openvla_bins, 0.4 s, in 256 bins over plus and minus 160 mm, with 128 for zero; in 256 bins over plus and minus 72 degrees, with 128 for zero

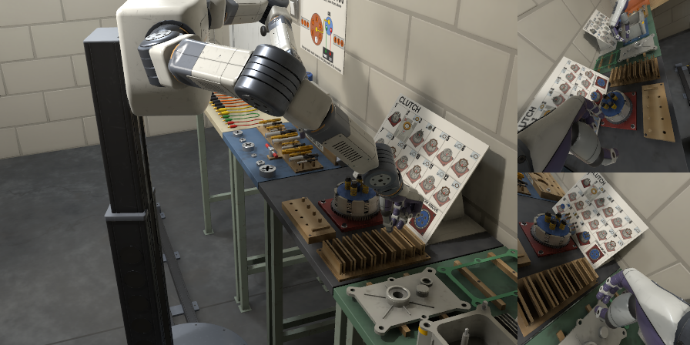R 309 119 1318, 2 89 46, 72 -33 60, 10, tips 15 34 124, 23 59 125, 6 59 126, -10 40 66, -21 39 59. L 161 -101 1657, 2 89 46, -81 -26 53, 40, tips 15 -9 125, 15 -84 125, 7 -44 74, -9 -40 65, -21 -39 59. Base. Camera 1746, -2 -89 -46

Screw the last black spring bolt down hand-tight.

done
